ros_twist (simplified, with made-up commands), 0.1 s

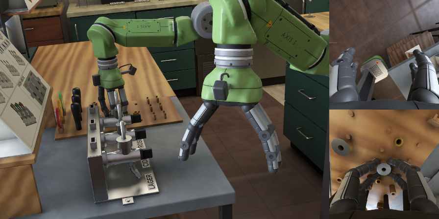R 595 -252 25, 0 0 -100, -39 92 0, 15, tips 19 -16 147, 18 16 147, -18 15 147, -18 -15 147. L 422 360 169, 11 16 -98, 84 -54 0, 126, tips 18 74 147, 18 -74 147, -18 -74 147, -18 74 147. Base. Camera 607 924 501, -13 -92 -38, -98 17 -7

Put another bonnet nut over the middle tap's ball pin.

right_twist: {linear: {x: 0.000, y: 0.000, z: 0.000}, angular: {x: 0.00, y: 0.00, z: 0.00}}
right_gripper: {position: 0.001}
right_thumb: {thumb_x: 0.000, thumb_y: 0.000, thumb_z: 0.000}
right_index: {index_x: 0.000, index_y: 0.000, index_z: 0.000}
right_middle: {middle_x: 0.000, middle_y: 0.000, middle_z: 0.000}
right_ring: {ring_x: 0.000, ring_y: 0.000, ring_z: 0.000}
left_twist: {linear: {x: 0.000, y: 0.000, z: 0.000}, angular: {x: 0.00, y: 0.00, z: 0.00}}
left_gripper: {position: 0.126}
left_thumb: {thumb_x: 0.000, thumb_y: 0.000, thumb_z: 0.000}
left_index: {index_x: 0.000, index_y: 0.000, index_z: 0.000}
left_middle: {middle_x: 0.000, middle_y: 0.000, middle_z: 0.000}
left_ring: {ring_x: 0.000, ring_y: 0.000, ring_z: 0.000}
cmd_vel: {linear: {x: 0.000, y: 0.000}, angular: {z: 0.00}}
